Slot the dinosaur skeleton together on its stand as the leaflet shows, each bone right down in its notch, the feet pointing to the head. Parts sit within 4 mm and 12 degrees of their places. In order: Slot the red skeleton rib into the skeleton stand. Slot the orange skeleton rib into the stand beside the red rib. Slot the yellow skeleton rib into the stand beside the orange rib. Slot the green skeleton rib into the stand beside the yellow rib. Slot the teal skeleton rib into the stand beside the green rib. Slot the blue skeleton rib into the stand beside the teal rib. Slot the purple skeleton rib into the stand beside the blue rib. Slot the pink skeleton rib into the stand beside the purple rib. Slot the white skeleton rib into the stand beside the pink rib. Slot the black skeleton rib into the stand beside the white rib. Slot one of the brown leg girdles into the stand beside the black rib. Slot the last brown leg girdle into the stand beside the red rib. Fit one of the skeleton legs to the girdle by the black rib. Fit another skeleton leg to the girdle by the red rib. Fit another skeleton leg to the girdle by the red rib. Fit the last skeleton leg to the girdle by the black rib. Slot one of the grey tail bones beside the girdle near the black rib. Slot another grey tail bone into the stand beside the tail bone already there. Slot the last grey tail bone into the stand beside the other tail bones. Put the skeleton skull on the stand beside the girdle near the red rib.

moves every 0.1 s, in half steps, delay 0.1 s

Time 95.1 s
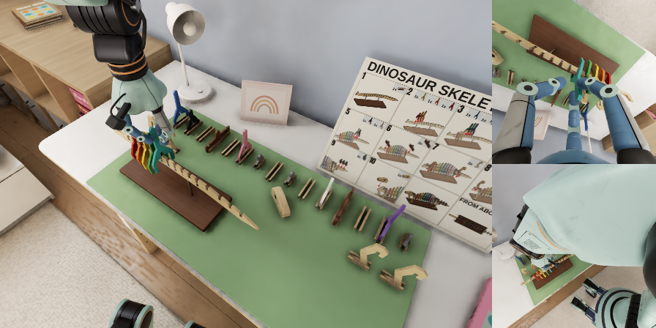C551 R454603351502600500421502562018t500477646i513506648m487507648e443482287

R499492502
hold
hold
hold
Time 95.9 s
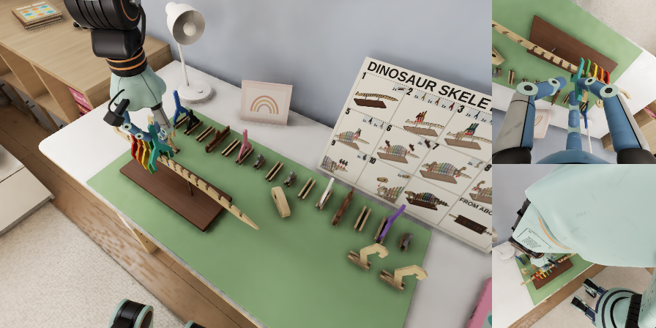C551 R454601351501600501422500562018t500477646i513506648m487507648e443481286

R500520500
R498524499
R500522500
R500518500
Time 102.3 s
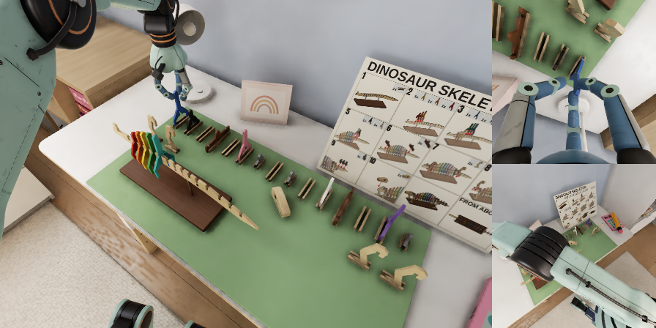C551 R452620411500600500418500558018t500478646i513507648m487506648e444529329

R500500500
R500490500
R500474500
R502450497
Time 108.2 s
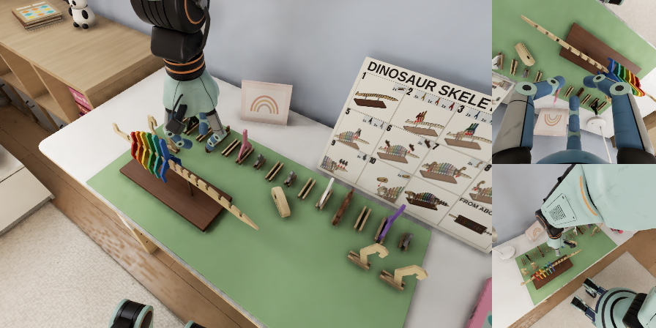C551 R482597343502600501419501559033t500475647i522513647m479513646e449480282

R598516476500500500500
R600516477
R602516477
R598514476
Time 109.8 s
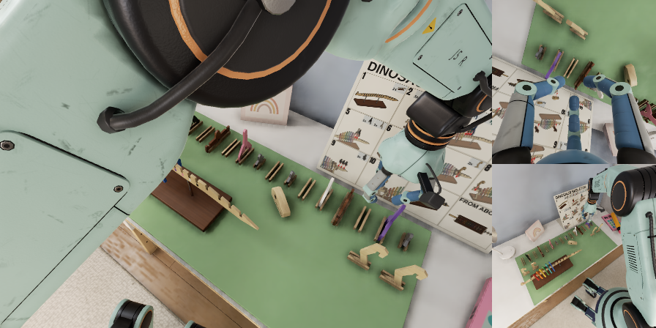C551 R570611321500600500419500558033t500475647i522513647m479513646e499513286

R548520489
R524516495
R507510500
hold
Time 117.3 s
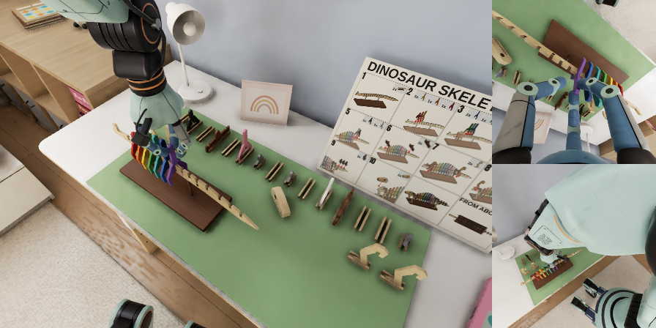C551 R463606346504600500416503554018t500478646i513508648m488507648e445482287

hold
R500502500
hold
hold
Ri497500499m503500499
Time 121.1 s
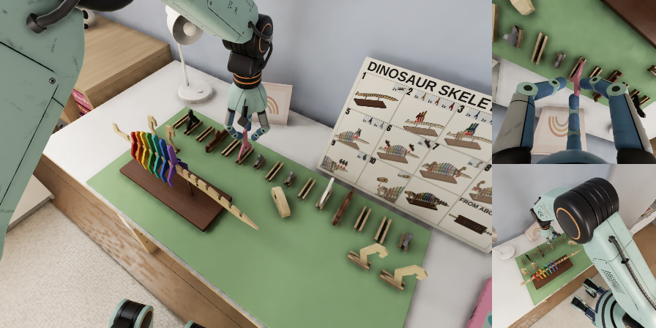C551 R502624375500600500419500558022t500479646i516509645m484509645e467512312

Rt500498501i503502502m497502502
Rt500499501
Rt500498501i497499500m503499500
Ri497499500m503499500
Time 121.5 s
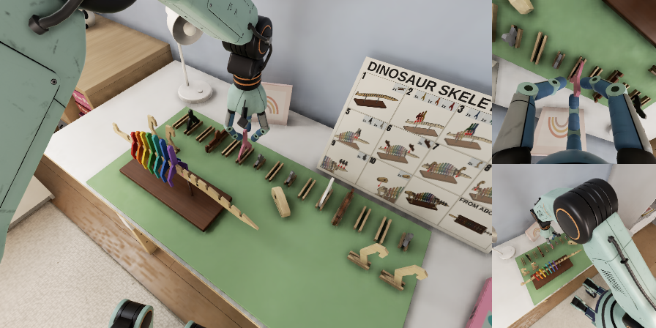C551 R502624375500600500419500558026t500478646i517510646m482510646e467512313

hold
Ri498498500m502498500
Ri498498500m502498500
Ri498498500m502498500
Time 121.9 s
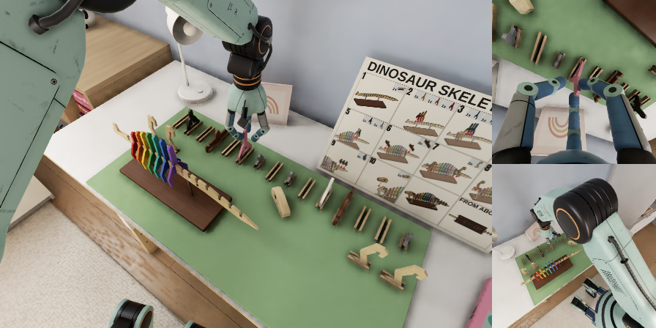C551 R502624375500600500419500558021t500477647i514508646m486509646e467512313

Ri497499500m503499500
hold
Ri497500500
Ri497500500m503500500
Ri496500500
Rm504500500
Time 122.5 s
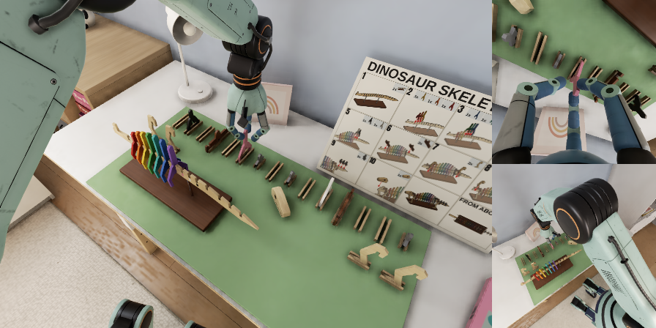C551 R502624375500600500419500558018t500477647i512507648m486507647e467512313

Ri496500499
R500498500
R500490500
R500476500
R500456497
R495438494
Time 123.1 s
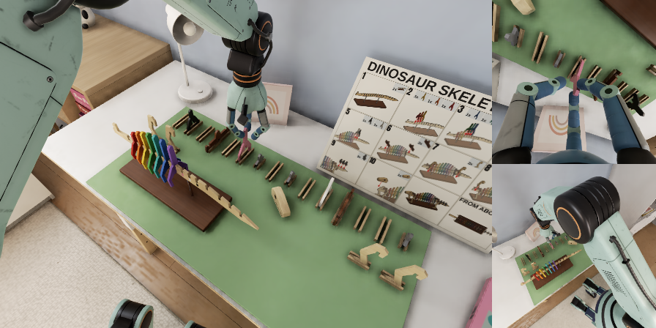C551 R502621375500600500419500558018t500477647i512507648m486508648e467510312

R480430480
R462430464
R446438449
R436448439
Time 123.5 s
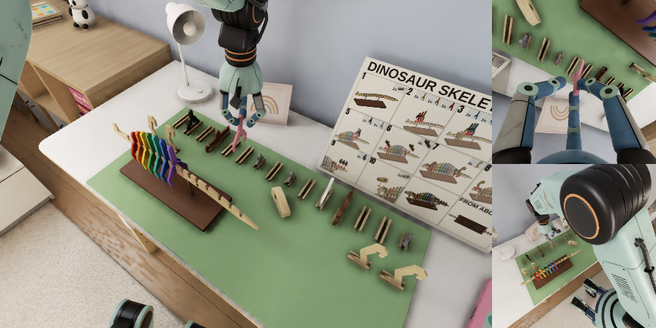C551 R499609372500600500419500558018t500477647i512507648m486508648e462500305

R432456437
R433464440
R430466437
R430470437
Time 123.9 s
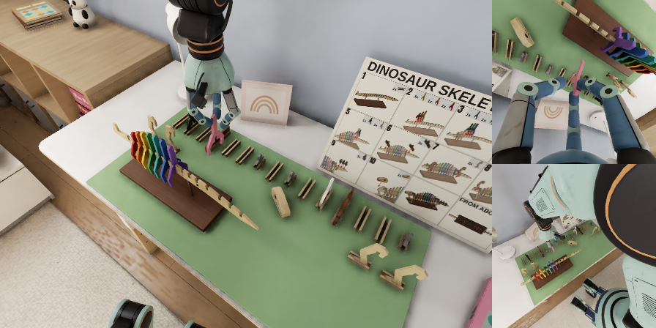C551 R483597357501600501419500558018t500477647i512507648m486508648e452486291

R434486438
R445506444
R466530465
R488544486
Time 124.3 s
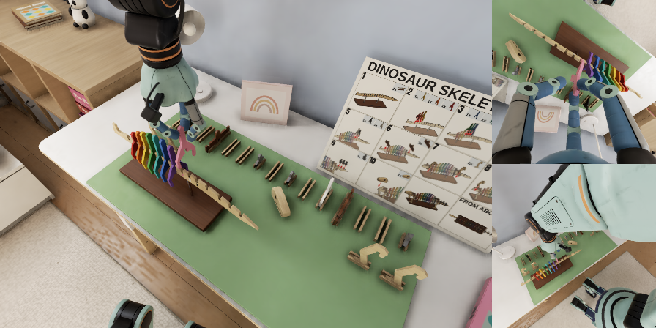C551 R469594344501600501419500558018t500477647i512507648m486508648e445478279

R498538496
R501522498
R500508500
hold
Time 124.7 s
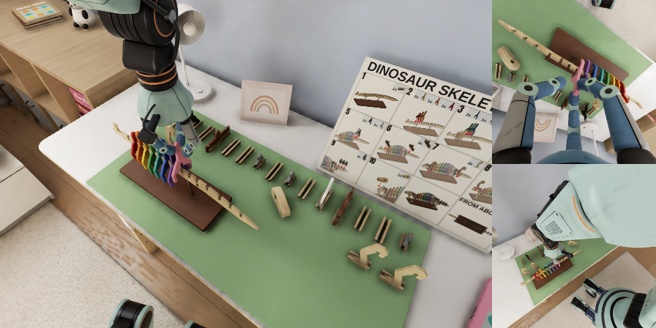C551 R468601342500600500419500558018t500477647i512507648m486508648e446480282

hold
hold
hold
R497502498499504494500
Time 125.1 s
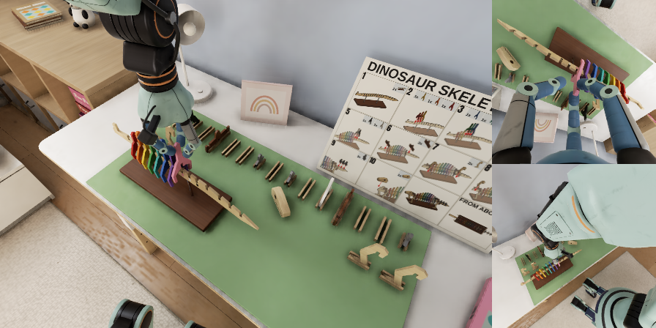C551 R467601342500600500419500558018t500477647i512507648m486508648e446480282

R494506498500506490500
R496512499
R500520500
R500522500501500498500
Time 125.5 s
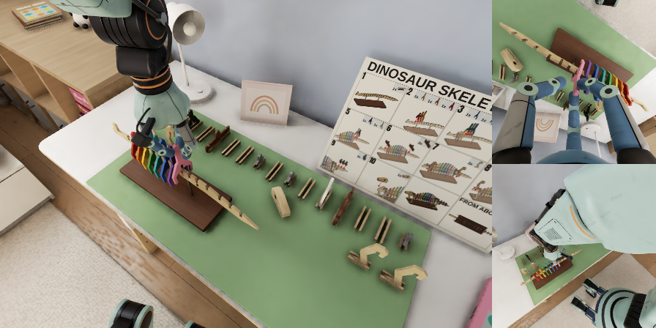C551 R467603342505600500420504560018t500477647i512507648m486508648e445480282

R500520500
R500520500
R500518500
R498512499
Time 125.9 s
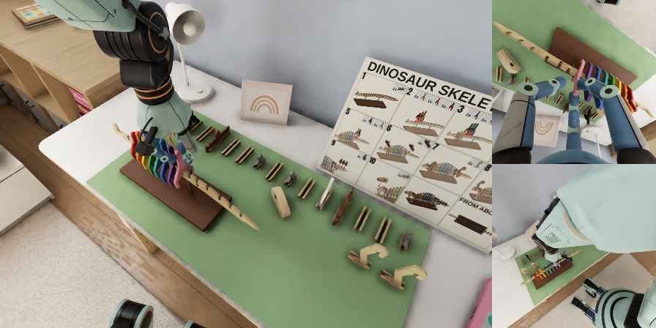C551 R467608342505600500420504560018t500477647i512507648m486508648e446481285

R498508499
hold
hold
hold
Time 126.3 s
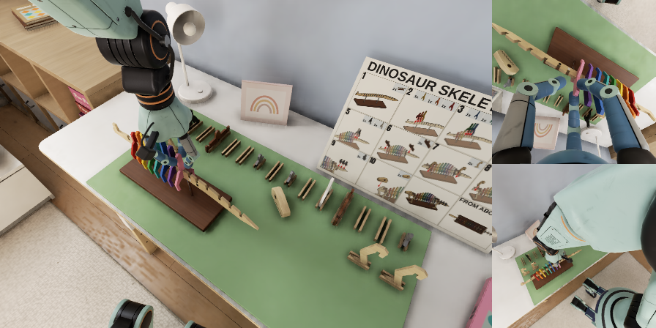C551 R467609342505600500420504560018t500477647i512507648m486508648e446482286

Ri498500499m502500499
Ri499500500m501500500
Rt500498500i502501500m498501500
Rt500495500i504502500m496502500
Rt500494500i511507499m490506499
Rt500498500i509505499m492505499
Rt500503500m496503499
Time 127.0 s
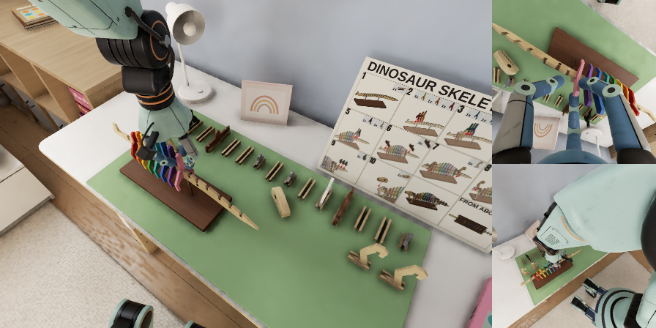C551 R467609342505600500420504560028t500473647i516510647m482510648e446482286

Ri502501500
R500490500t500502500m501500499
R500472500
R516458499
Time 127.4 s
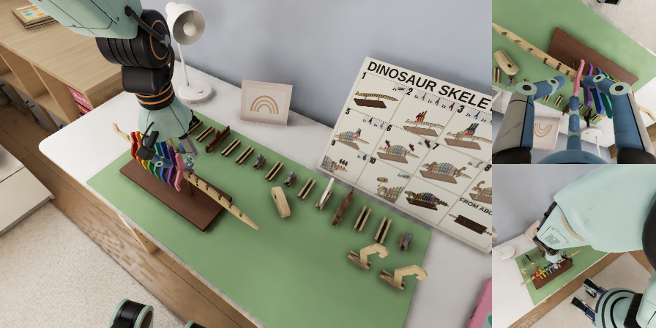C551 R467609342505600500420504560034t500475647i522513647m478513647e446482286

R542454497499500502500
R570468497
R590496497499500502500
R601518498
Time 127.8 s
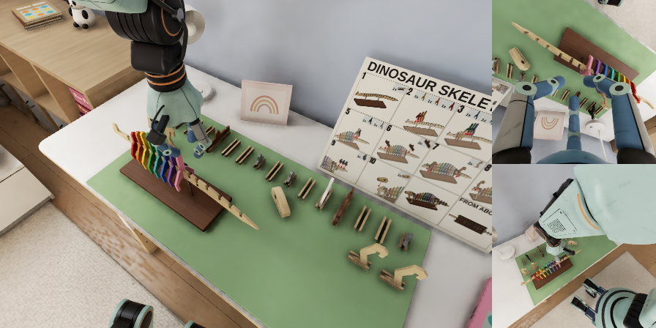C551 R475600341505600500420503560034t500475647i522513647m479513646e447480281

R603526500500498500500
R606526499502498501500
R608526499
R610528500500500500500
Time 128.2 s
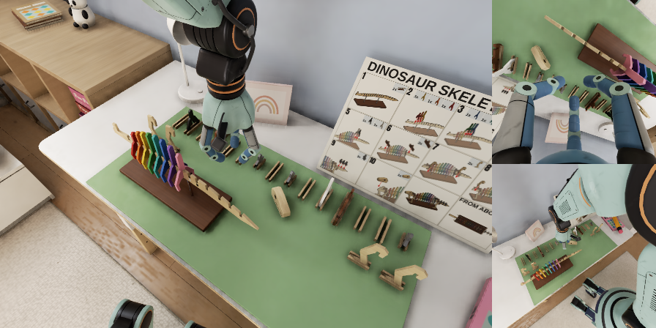C551 R495604341503600500420502559034t500475647i522513647m479513646e457485287

R607528500
R606530499500498500500
R602528497
R604528495500500500500
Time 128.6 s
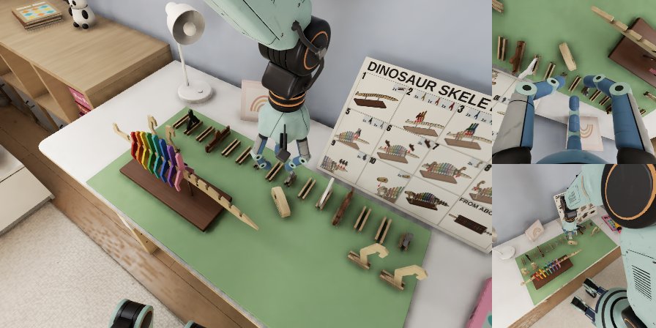C551 R521611341501600500419501559034t500475647i522513647m479513646e471495293

R605526496500500500500
R596526499500498500500
R586528499
R563526500
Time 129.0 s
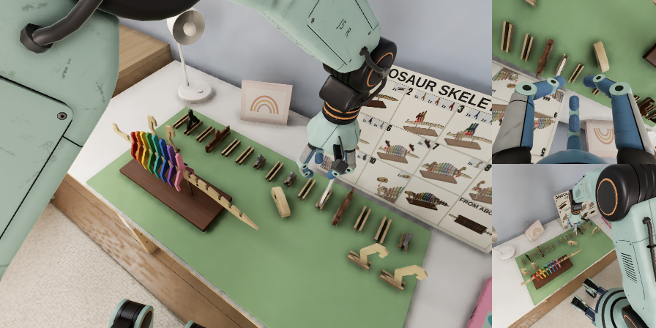C551 R541616340500600500419500558034t500475647i522513647m479513646e485507296

R530522500
R507514500
hold
hold
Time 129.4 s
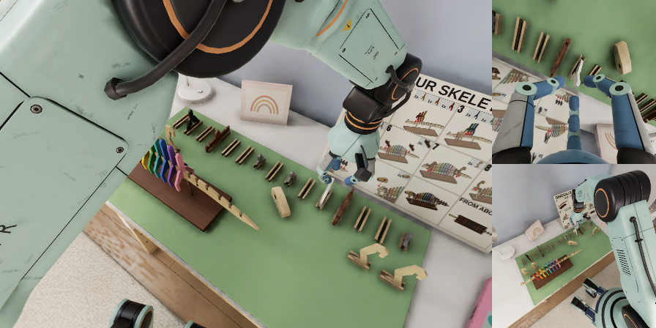C551 R552621340500600500419500558034t500475647i522513647m479513646e491514297

hold
hold
hold
R500514500t500502500i497498499m502498500
R501526498t500505498i492495497m506496498
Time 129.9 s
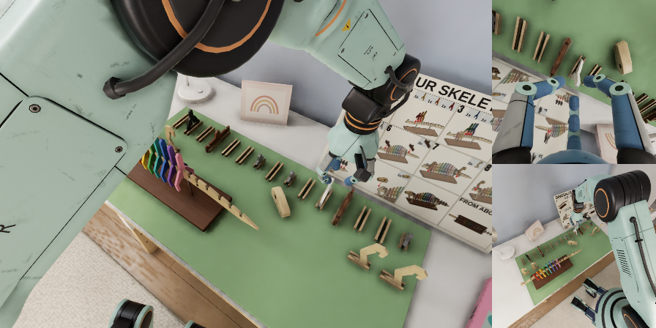C551 R552621340500600500419500558033t500475647i522513647m479513646e491514297

R503530500t500502500i497498499m501499500
R500524500t500504499i495497498m504497498
R500514500t500500501i500500501m500500501
Rt500499500i502501501m499501501
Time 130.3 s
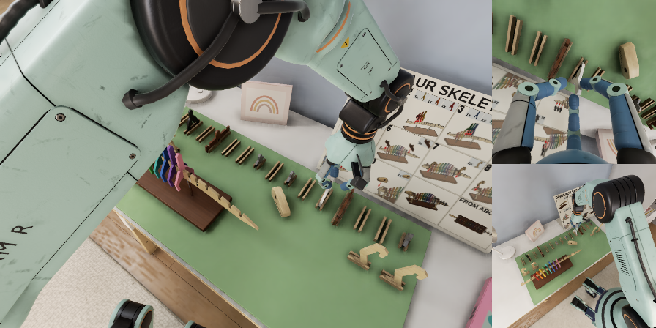C551 R552627340500600500419500558023t500480646i516509645m483510645e493517298

R500500500t500498501
hold
Rt500499500i497499500m502498500
Rt500499500i497499500
Ri497498500
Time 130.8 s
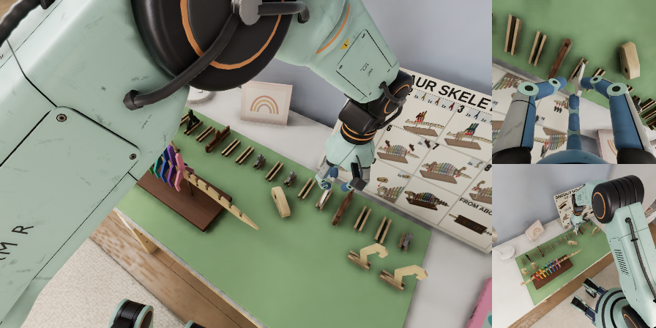C551 R552627340500600500419500558026t500478647i518510646m482511646e493517298

Ri498498500m503499500
Ri498498500m503499500
Ri497498500
Rm503499500
Ri497499500m503498500
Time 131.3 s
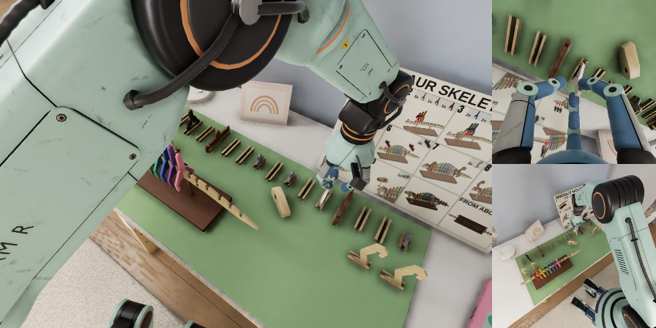C551 R552627340500600500419500558020t500477646i514508646m486508646e493517298

Ri497499500
hold
Ri497499500m503499500
Ri497500500
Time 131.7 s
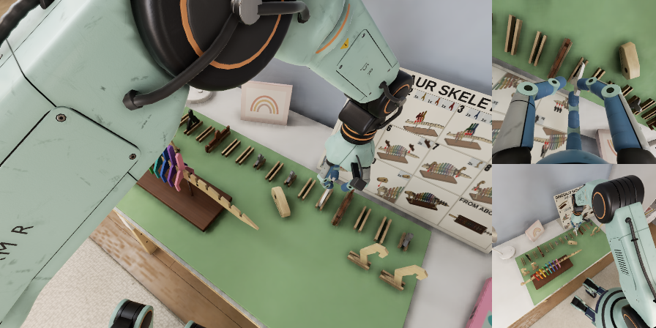C551 R552627340500600500419500558018t500477647i513507647m487507647e493517298

Ri496500500
R500500500i495500499
R500490500
R500476500
R488462499
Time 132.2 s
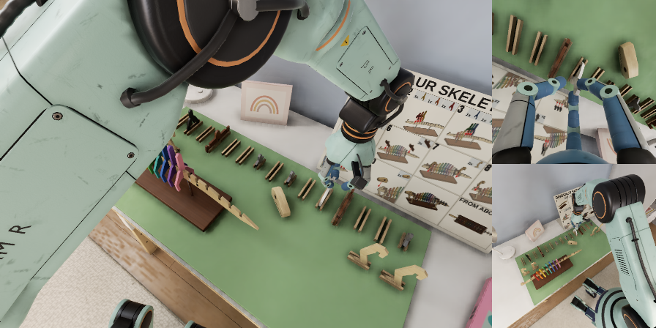C551 R552626340500600500419500558018t500477647i512507648m487507648e492517298

R473452500
R443452500
R416458499
R403462500
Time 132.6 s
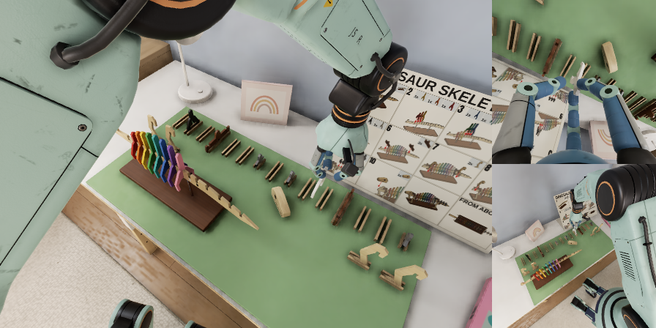C551 R546617340501600500419500558018t500477647i512507648m487507648e486508296

R399464502
R400466500
R401466498
R403466500
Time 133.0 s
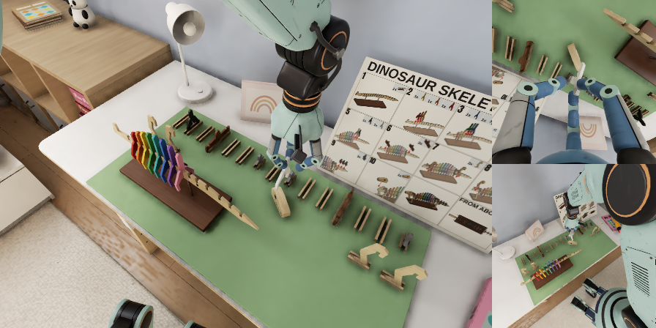C551 R521608340501600500419501558018t500477647i512507648m487507648e472494292

R402468501
R401468498
R400466497
R400466497
